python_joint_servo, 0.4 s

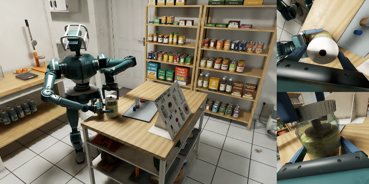R joints 69 16 -104 82 -137 -17 27, 469 168 64, 17 98 -11, 98 -17 -1, 103. L joints 106 40 -102 99 -78 86 24, 470 171 159, 0 0 -100, 54 84 0, 104. Torso joints 343. Base. Camera 1824 -136 840, -84 34 -42, 38 93 -1
right.servo_j([1.197, 0.271, -1.810, 1.424, -2.394, -0.292, 0.474])
right.gripper.move(0.103)
left.servo_j([1.842, 0.699, -1.777, 1.726, -1.370, 1.507, 0.425])
left.gripper.move(0.104)
torso.move(0.343)
base.move(0.000, 0.000, 0.000)

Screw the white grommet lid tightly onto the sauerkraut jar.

right.servo_j([1.195, 0.269, -1.817, 1.420, -2.394, -0.285, 0.476])
right.gripper.move(0.094)
left.servo_j([1.841, 0.700, -1.777, 1.726, -1.371, 1.508, 0.424])
left.gripper.move(0.066)
